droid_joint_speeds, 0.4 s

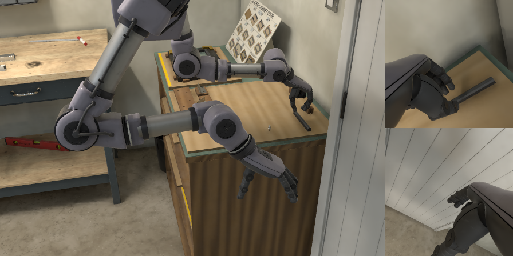R joints -42 14 136 0 -58 8, 257 -318 173, -1 -10 -100, 100 5 -2, 96, tips 15 -12 123, 26 105 124, 5 106 125, -16 106 122, -40 102 103. L joints 0 2 87 -8 -51 16, 484 307 66, 0 0 -100, -98 -22 0, 21, tips 15 -29 124, 22 -65 125, 5 -65 126, -11 -40 66, -27 -38 60. Torso joints 678. Base. Camera 105 -1136 843, -2 86 -51, 100 -1 -4

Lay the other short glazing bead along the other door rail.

[0.00, 0.01, 0.00, 0.00, 0.00, 0.01, 0.00, 0.000, 0.000, 0.000, 0.000, 0.000, 0.000, 0.000, 0.000, 0.000, 0.000, 0.000, 0.000, 0.000, 0.000, 0.000, 0.07, -0.04, -0.19, 0.00, 0.15, -0.07, 0.78, 0.000, 0.000, 0.000, 0.000, 0.000, 0.000, 0.000, 0.000, 0.000, 0.000, 0.000, 0.000, 0.000, 0.000, 0.000, 0.000, 0.000, 0.000, 0.000]
